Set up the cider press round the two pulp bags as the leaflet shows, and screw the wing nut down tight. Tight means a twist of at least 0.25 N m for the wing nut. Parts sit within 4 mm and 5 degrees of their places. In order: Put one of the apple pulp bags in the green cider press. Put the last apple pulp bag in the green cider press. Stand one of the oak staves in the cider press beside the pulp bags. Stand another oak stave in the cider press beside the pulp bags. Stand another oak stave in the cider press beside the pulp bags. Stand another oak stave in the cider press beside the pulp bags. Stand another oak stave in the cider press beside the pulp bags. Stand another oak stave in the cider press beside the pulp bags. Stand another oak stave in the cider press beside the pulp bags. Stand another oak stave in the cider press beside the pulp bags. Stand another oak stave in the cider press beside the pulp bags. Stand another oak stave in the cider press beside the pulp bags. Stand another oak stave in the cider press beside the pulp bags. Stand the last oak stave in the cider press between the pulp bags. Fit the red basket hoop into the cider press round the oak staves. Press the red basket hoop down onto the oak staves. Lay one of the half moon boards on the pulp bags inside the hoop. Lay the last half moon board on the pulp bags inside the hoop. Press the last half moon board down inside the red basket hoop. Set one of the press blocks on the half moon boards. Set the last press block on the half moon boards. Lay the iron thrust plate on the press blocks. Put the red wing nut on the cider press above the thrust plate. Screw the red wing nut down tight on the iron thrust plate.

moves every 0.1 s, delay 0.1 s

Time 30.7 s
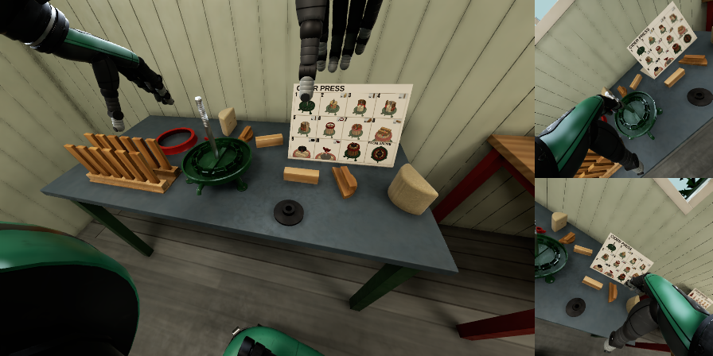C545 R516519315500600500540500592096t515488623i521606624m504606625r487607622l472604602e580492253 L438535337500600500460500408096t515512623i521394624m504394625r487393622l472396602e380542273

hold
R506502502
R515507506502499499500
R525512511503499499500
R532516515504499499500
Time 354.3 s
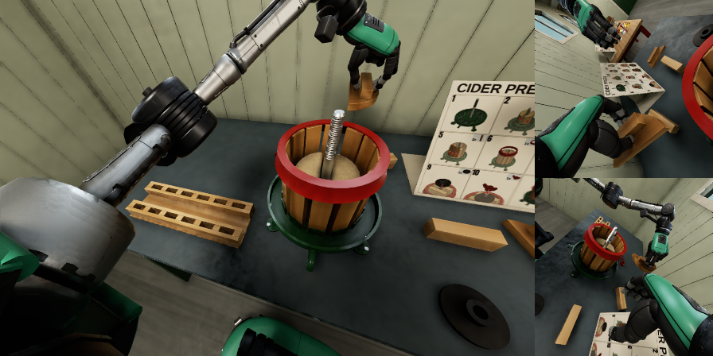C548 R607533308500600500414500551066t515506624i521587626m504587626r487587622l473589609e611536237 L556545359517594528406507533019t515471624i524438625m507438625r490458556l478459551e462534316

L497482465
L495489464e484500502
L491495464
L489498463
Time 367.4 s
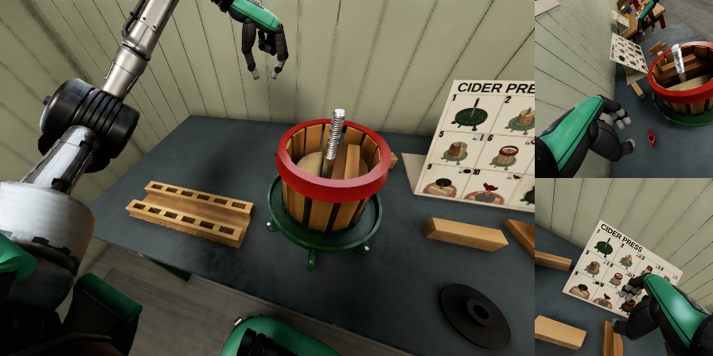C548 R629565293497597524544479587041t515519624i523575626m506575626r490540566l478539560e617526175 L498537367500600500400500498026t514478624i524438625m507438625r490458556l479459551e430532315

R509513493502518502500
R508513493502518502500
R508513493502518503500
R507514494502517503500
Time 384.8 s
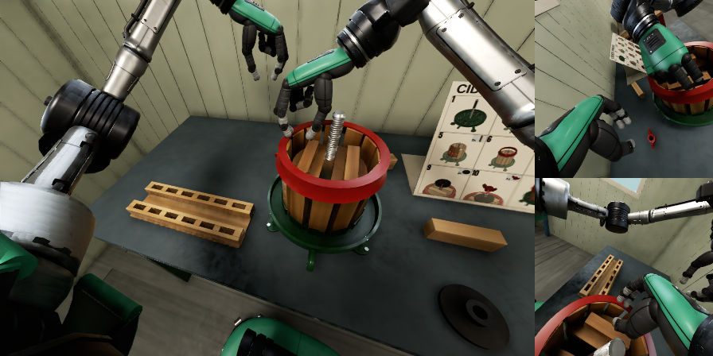C548 R510549324484597483406490532025t514522624i523562626m506561625r490542556l478542551e581543265 L498537368500600500400500498026t514478624i524438625m507438625r490458556l479459551e430532315

hold
hold
hold
R496500498502500499500t501503500i500507500m500507501r500498507l501499505
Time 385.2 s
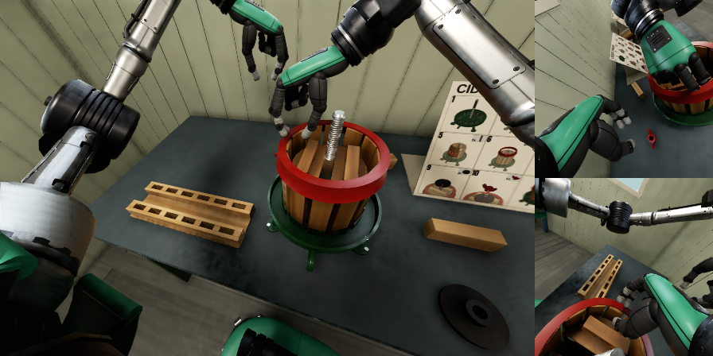C548 R509549324485598484406490532025t514522624i523562626m506561625r490542556l478542551e580543265 L498537368500600500400500498026t514478624i524438625m507438625r490458556l479459551e430532315

R492501496504499498500t501498500i500512500m500513501l501498505
R488502495506499497500t501492500i500516500m500517500
R485503494507499496500t500486500i500517500m500517500r500500502l500500502
R484503493508499496500t500487500i500514500m500514500r500500502l500500502
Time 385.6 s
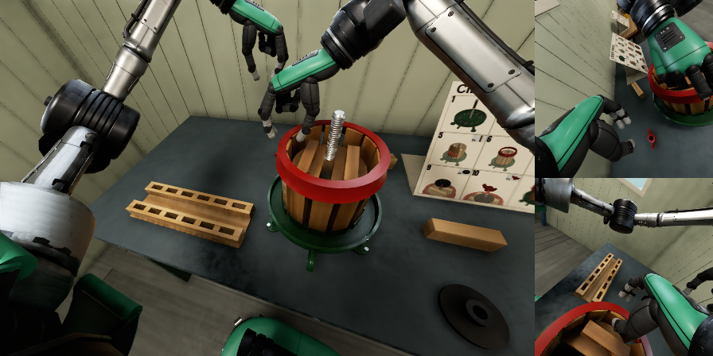C548 R505549323488599491405492530044t515517625i523576626m506577626r490540563l479540556e580543265 L498537368500600500400500498026t514478624i524438625m507438625r490458556l479459551e430532315

R485503493508499497500
R489503494506499497500t500496500r500500502l500500502
R493501496504500498500r500500502l500500501
Rl500499501
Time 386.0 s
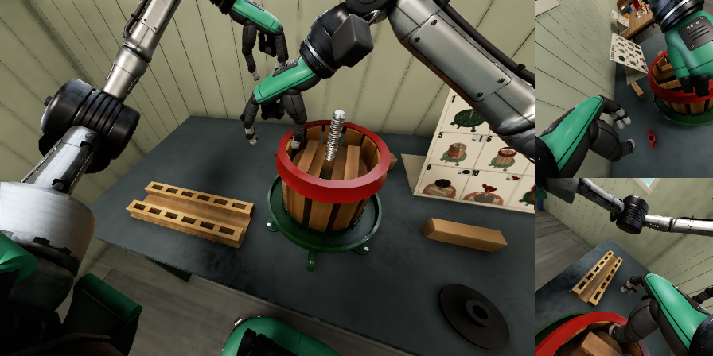C548 R499551321494600501404494528066t515507625i524587626m506588626r490540565l479540559e580543265 L498537368500600500400500498026t514478624i524438625m507438625r490458556l479459551e430532315

R499500499
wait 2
R500500500
R500502500
R500504500
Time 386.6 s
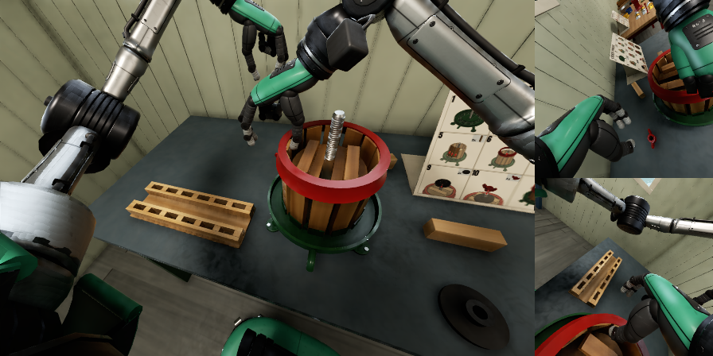C548 R499551320494600502404494529066t515506625i524587626m506588626r490540566l478539559e580543265 L498537368500600500400500498026t514478624i524438625m507438625r490458556l479459551e430532315

R500505500
R500505500
R500505500
R500506500
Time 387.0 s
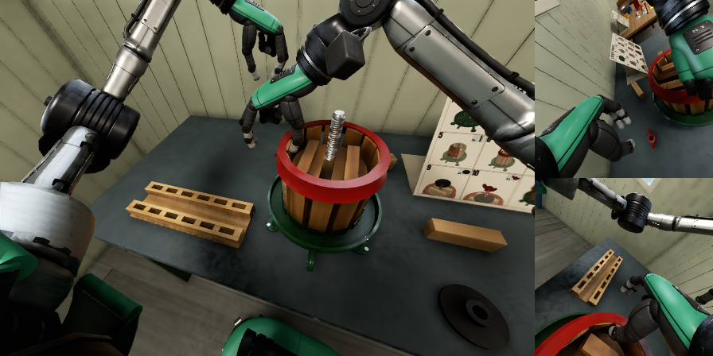C548 R499553321494600502404494529066t515506625i524587626m506588626r490540566l478539559e580545265 L498537368500600500400500498026t514478624i524438625m507438625r490458556l479459551e430532315

R500506500
R500505500e503500499
R500505500
R500505500
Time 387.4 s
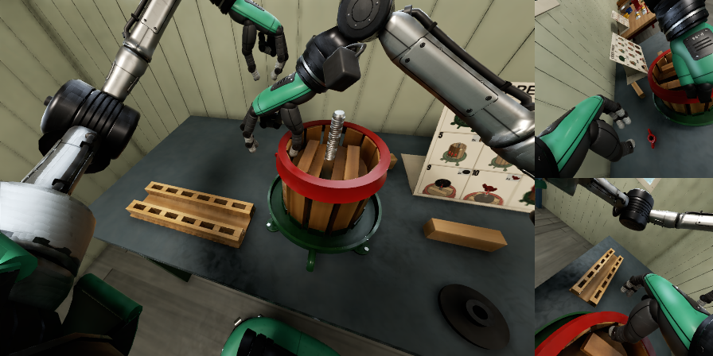C548 R499556321494600502404494529066t515506625i524587626m506588626r490540566l478539559e581545265 L498537368500600500400500498026t514478624i524438625m507438625r490458556l479459551e430532315

R500505499
R500505499
R500505500
R500505500
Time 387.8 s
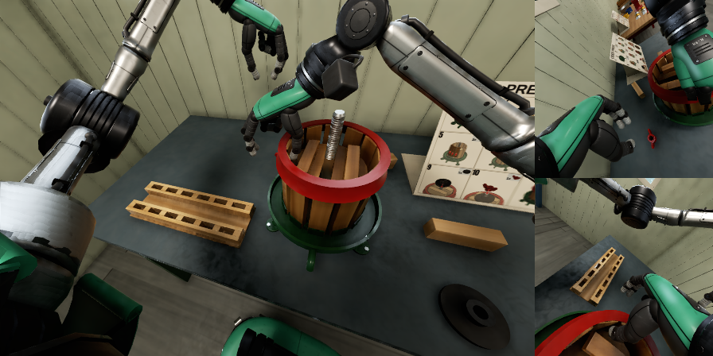C548 R499558321494600502404494529066t515506625i524587626m506588626r490540566l478539559e581546264 L498537367500600500400500498026t514478624i524438625m507438625r490458556l479459551e430532315

R500505499
R500505499
R500505500
R500505500
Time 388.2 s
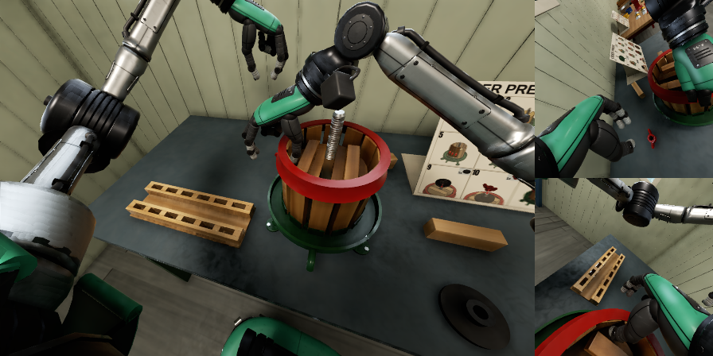C548 R499560320494600502404494529066t515506625i524587626m506588626r490540566l478539559e581548264 L498537367500600500400500498026t514478624i524438625m507438625r490458556l479459551e430532315

R501503499
R502501499
R503500499
R502500498
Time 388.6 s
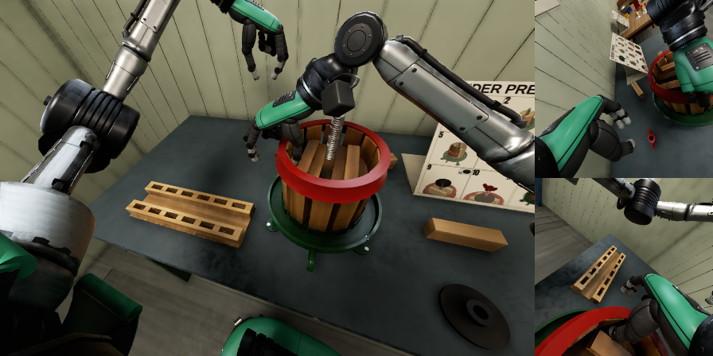C548 R499562320494600502404494529066t515507625i524587626m506588626r490540566l478539559e582549263 L498537367500600500400500498026t514478624i524438625m507438625r490458556l479459551e430532315

R502500498
R502500498
R502500498t501497500
hold
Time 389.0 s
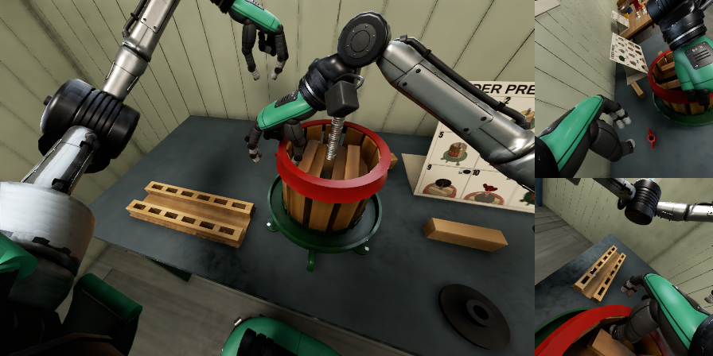C548 R500562320494600502404494529064t515509625i524587626m506588626r490540566l478539559e583549263 L498537367500600500400500498026t514478624i524438625m507438625r490458556l479459551e430532315

hold
R501500499t501495500
R502500498t501494499
hold
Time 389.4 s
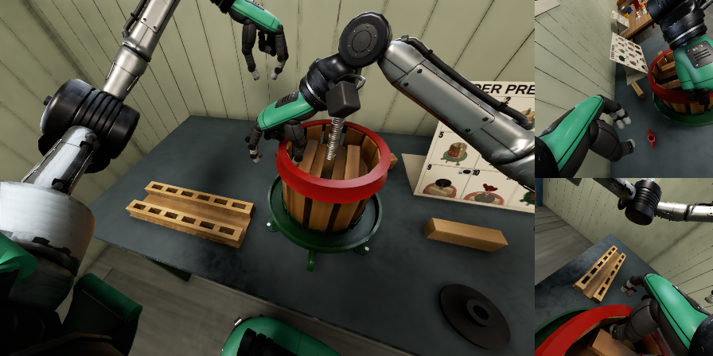C548 R500562319494600502404494529064t515509625i524587626m506588626r490540566l478539559e583549262 L498537367500600500400500498026t514478624i524438625m507438625r490458556l479459551e430532315

Rt500494499
Rt500493500
hold
R501500500t499492500
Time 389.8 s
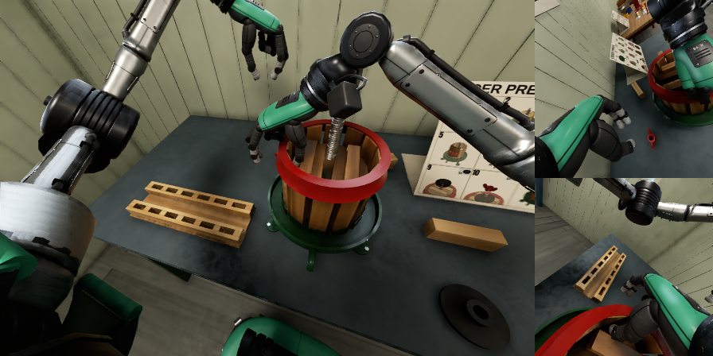C548 R500562319494600502404494529064t516508624i524587626m506588626r490540566l478539559e583549262 L498537367500600500400500498026t514478624i524438625m507438625r490458556l479459551e430532315

R500499501
R499498502t499493499
R499495503
R499492502t498495499
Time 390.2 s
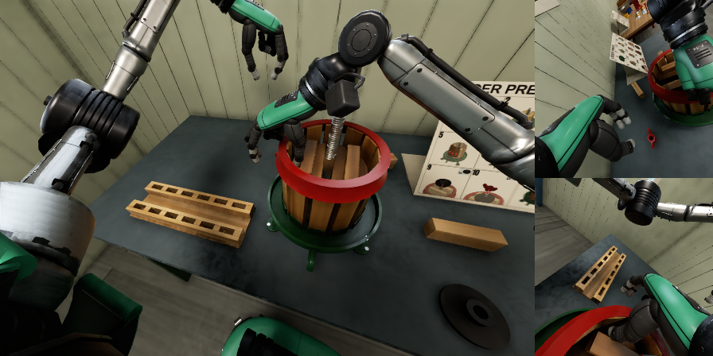C548 R500561320494600502404494529068t516505625i524587626m506588626r490540566l478539559e583549263 L498537367500600500400500498026t514478624i524438625m507438625r490458556l479459551e430532315

R502490500t499497500
R505490499t499499500
R510494497
R514497496t500503500
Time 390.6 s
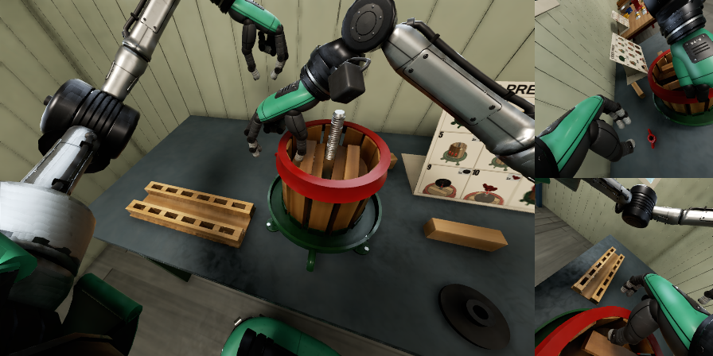C548 R501558320494600502404494529071t515501624i524587626m506588626r490540566l478539559e582547263 L498537367500600500400500498026t514478624i524438625m507438625r490458556l479459551e430532315

R515499496t500504500
R513500496
R510500496
R507499497
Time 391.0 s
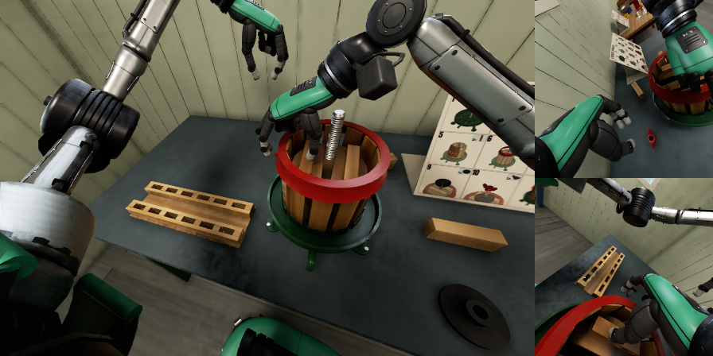C548 R507557318494600502404493529068t515505624i524587626m506588626r490540566l478539559e586548261 L498537367500600500400500498026t514478624i524438625m507438625r490458556l479459551e430532315

R505500498
R503500499
hold
hold
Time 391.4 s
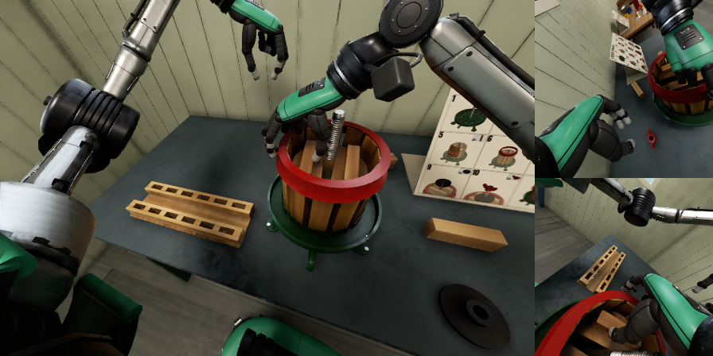C548 R509557317494600502404494529068t515505624i524587626m506588626r490540566l478539559e588548260 L498537367500600500400500498026t514478624i524438625m507438625r490458556l479459551e430532315

Rt500501500m500499499
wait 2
R501500499
R502499499m501499500
R502499499
hold
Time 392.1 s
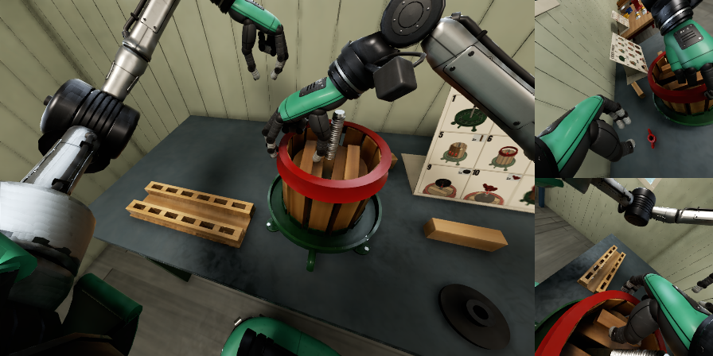C548 R509557317494600502404494529067t515506624i524587626m506588625r490540566l478539559e588548259 L498537367500600500400500498026t514478624i524438625m507438625r490458556l479459551e430532315

Rm500498500
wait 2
R498498500m499498500
R495496500m499497500
R494494500
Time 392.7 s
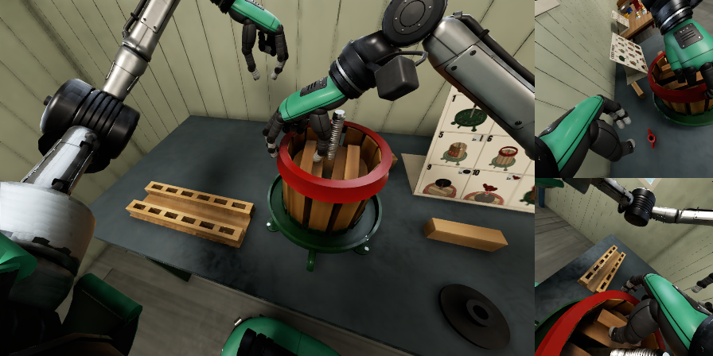C548 R509557317494600502404494529067t515506624i524587626m507588625r490540566l478539559e588548259 L498537367500600500400500498026t514478624i524438625m507438625r490458556l479459551e430532315

R494491499m500499500
R496485496m500501500
R498482494500499500500m500502500
R500484491500496500500
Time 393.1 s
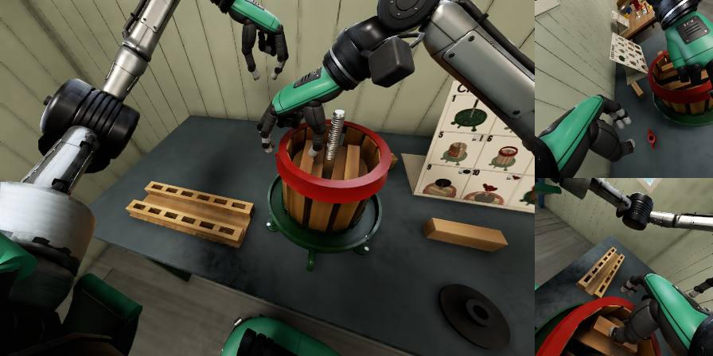C548 R507553317494600502404494529066t515506624i524587626m506586625r490540566l478539559e587546261 L498537367500600500400500498026t514478624i524438625m507438625r490458556l479459551e430532315

R501488490501492501500
R504493488501488501500e503498499
R506497487500485501500
R507499486500484501500
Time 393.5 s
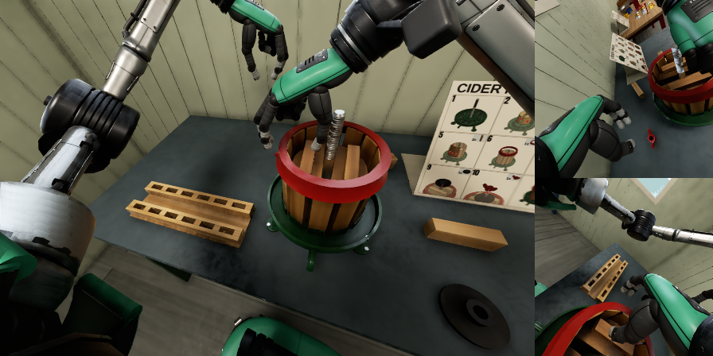C548 R508547312493600502402493517066t515506624i524587626m506587625r490540566l478539559e587544261 L498537367500600500400500498026t514478624i524438625m507438625r490458556l479459551e430532315

R506498486501483501500
R505498486501483501500
R505499486500484501500
R508501486500484501500
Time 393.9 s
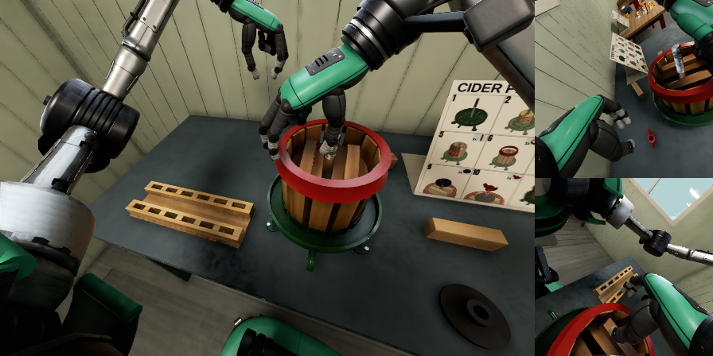C548 R510547306491600502401491492066t515506624i524587626m506587625r490540566l478539559e587546261 L498537367500600500400500498026t514478624i524438625m507438625r490458556l479459551e430532315

R510502487500483502500
R511503488500483502500
R511503488500484501500
R511504488501484501500e502501498
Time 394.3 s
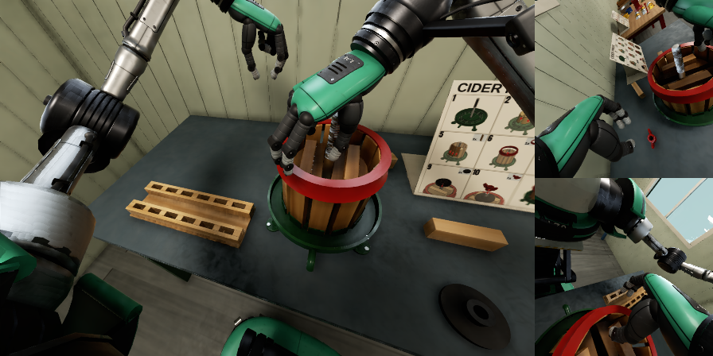C548 R514548300488599500406488468066t515506624i524587626m506587625r490540566l478539559e587548260 L498537367500600500400500498026t514478624i524438625m507438625r490458556l479459551e430532315

R511504488501484501500e505497497
R509503490500488500500e506494497
R505502493500492500500
hold
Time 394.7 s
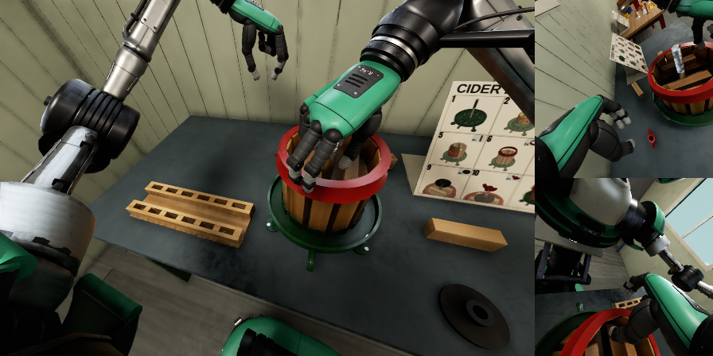C548 R518550296487599498416488448066t515506624i524587626m506587625r490540566l478539559e589548259 L498537368500600500400500498026t514478624i524438625m507438625r490458556l479459551e430532315

hold
hold
hold
R501501499
R501503499
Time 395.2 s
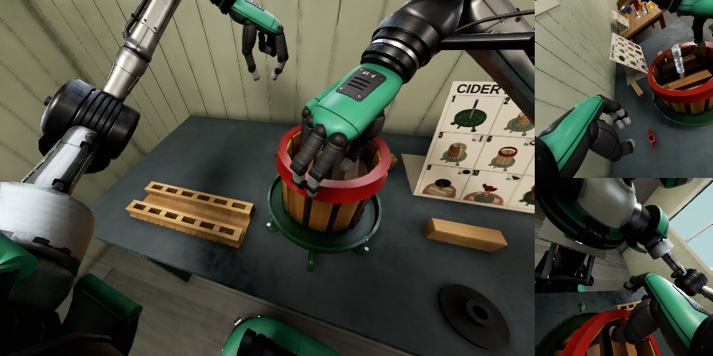C548 R519550295487599498417488445066t515506624i524587626m506587625r490540566l478539559e589548259 L498537368500600500400500498026t514478624i524438625m507438625r490458556l479459551e430532315

R500505500
R500505500
R500505499e503500498
R500505499
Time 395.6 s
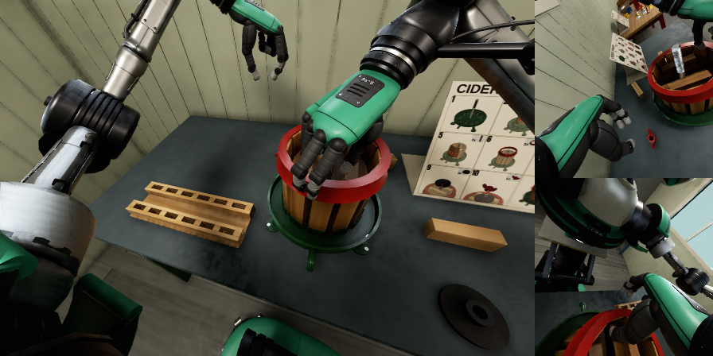C548 R519552295487599498417488445066t515506624i524587626m506587625r490540566l478539559e589549259 L498537368500600500400500498026t514478624i524438625m507438625r490458556l479459551e430532315

R500505499
R500506499
R500505499
R500505499
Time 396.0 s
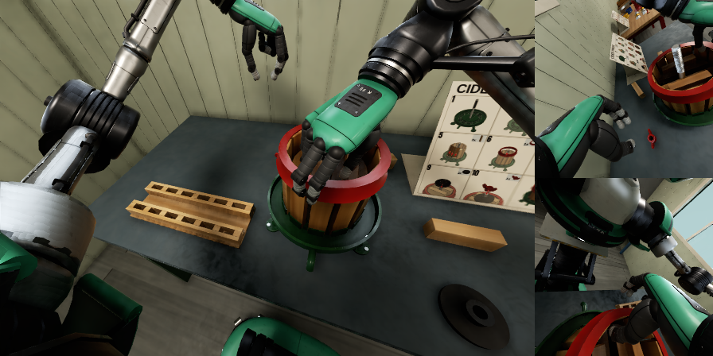C548 R519554294487599498417488445066t515506624i524587626m506587625r490540566l478539559e590550258 L498537368500600500400500498026t514478624i524438625m507438625r490458556l479459551e430532315

R500505499
R500506500
R500506500
R500505500
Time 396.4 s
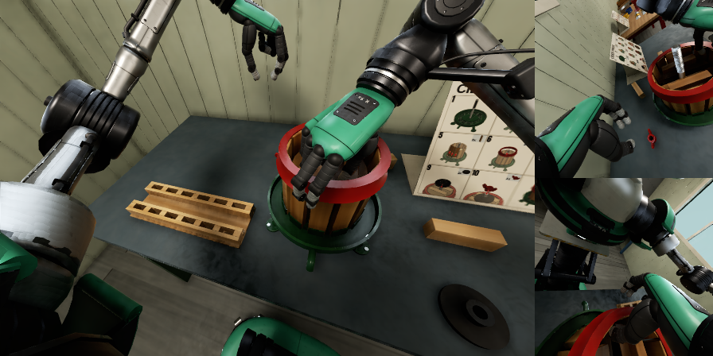C548 R519557294487599498417488445066t515506624i524587626m506587625r490540566l478539559e591551257 L498537368500600500400500498026t514478624i524438625m507438625r490458556l479459551e430532315

R500505499
R499505499
R499505500
R500505500
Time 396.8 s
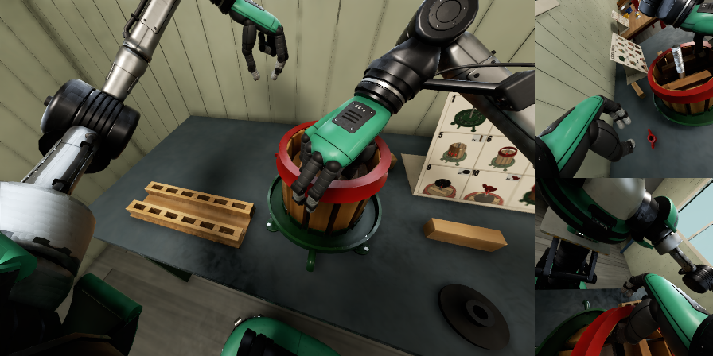C548 R519559294487599498417488445066t515506624i524587626m506587625r490540566l478539559e591553256 L498537368500600500400500498026t514478624i524438625m507438625r490458556l479459551e430532315

R500506500
R501504500
R502501501
R502499502
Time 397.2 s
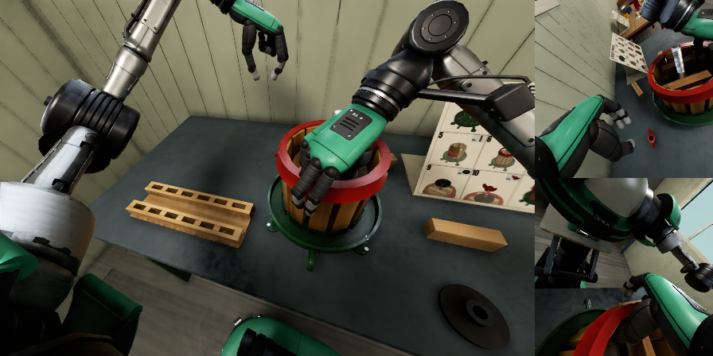C548 R519562294487599498417488445066t515506624i524587626m506587625r490540566l478539559e591554256 L498537368500600500400500498026t514478624i524438625m507438625r490458556l479459551e430532315

R502499502
R502499501
R502500501
R502500501
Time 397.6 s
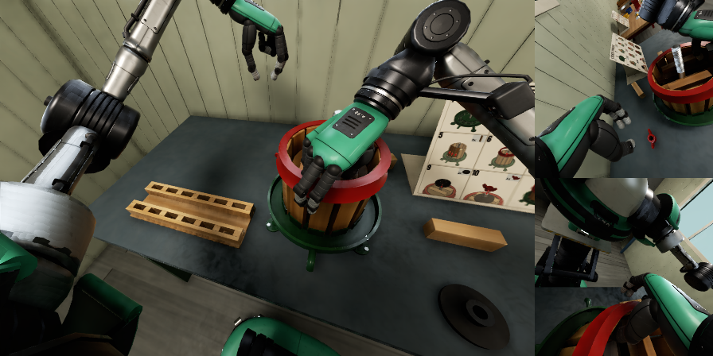C548 R520561295487599498417488445066t515507624i524587626m506587625r490540566l478539559e591554256 L498537368500600500400500498026t514478624i524438625m507438625r490458556l479459551e430532315

hold
hold
R501500500
R502499499
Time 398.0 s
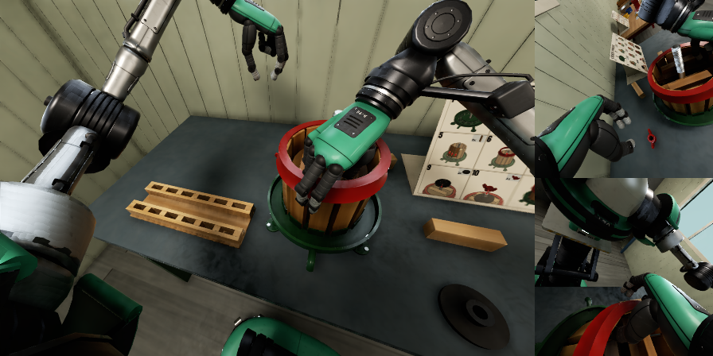C548 R520562295487599498417488445065t515507624i524587626m506587625r490540566l478539559e591554256 L498537368500600500400500498026t514478624i524438625m507438625r490458556l479459551e430532315

R500498499t501498501
R497497499t500499500
R496492498
R497486498
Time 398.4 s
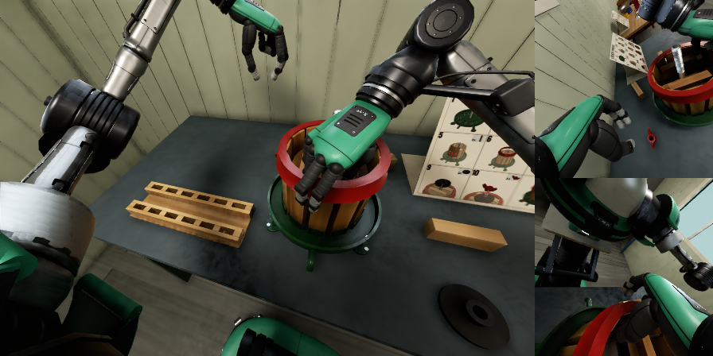C548 R520561295487599498417488445067t515506624i524587626m506587625r490540566l478539559e591553256 L498537368500600500400500498026t514478624i524438625m507438625r490458556l479459551e430532315

R499480499
R501476499e499484505
R503474499e503478504
R504476499e505477502
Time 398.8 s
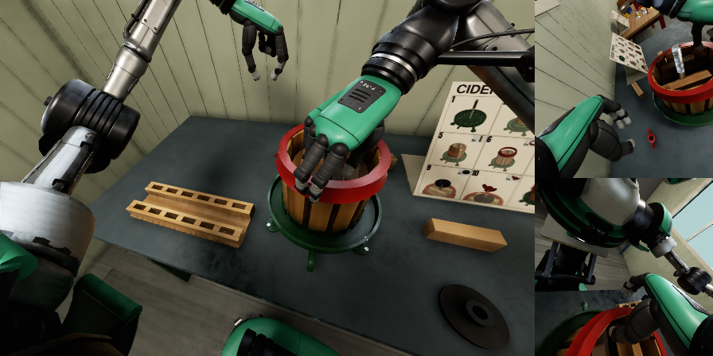C548 R520552295487599498417488445067t515506624i524587626m506587625r490540566l478539559e590549258 L498537368500600500400500498026t514478624i524438625m507438625r490458556l479459551e430532315

R503485500
hold
hold
R500500499
hold
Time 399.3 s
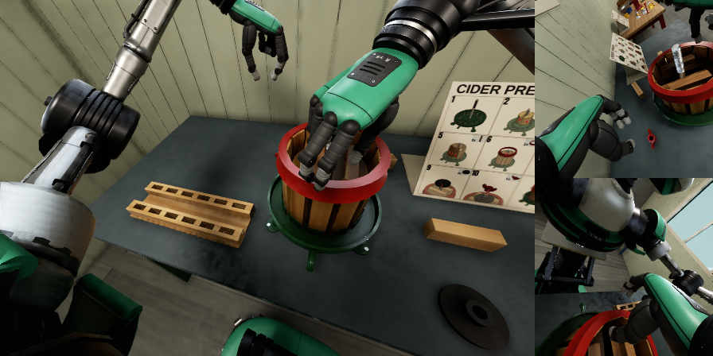C548 R521546295487599498417488445067t515506624i524587626m506587625r490540566l478539559e592543258 L498537368500600500400500498026t514478624i524438625m507438625r490458556l479459551e430532315

Rt500498500i500503500m500501500r500500501
Rt500493501i499509501m500506501r500498512l501499504
Rt500487500i498511500m499512501r499508537l501501526
Rt500485499i498514498m498516500r496544553l497524546
Rt500489498m498513499r498567539l492559539
